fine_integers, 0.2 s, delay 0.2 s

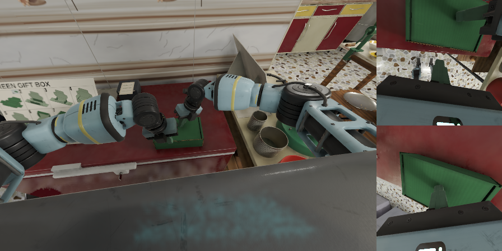R 513 -35 80, 0 38 -93, 39 -85 -35, 0. L 399 20 127, 10 -22 -97, -10 -97 21, 0. Base. Head -8 52. Camera 91 -11 609, 61 -9 -79, -14 -99 0
51335,-3521,7961,-27034,-5536,-1106,0,39934,1987,12744,29145,-1277,1695,0,0,0,0,-1419,9086

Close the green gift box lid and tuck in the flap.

51272,-3574,8315,-27047,-5532,-1069,0,40012,2018,12759,29150,-1277,1680,0,0,-9,-2,-1424,9085
